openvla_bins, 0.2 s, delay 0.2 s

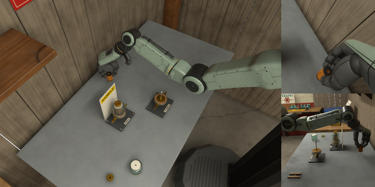R -163 -103 1158, 0 57 82, -100 -1 1, 22, tips 19 36 149, 31 77 150, 8 77 150, -13 51 68. Camera 974, 0 -57 -82

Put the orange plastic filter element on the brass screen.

128 120 116 128 128 128 15 128 129 127 128 128 128 128 128 128 128 128 128
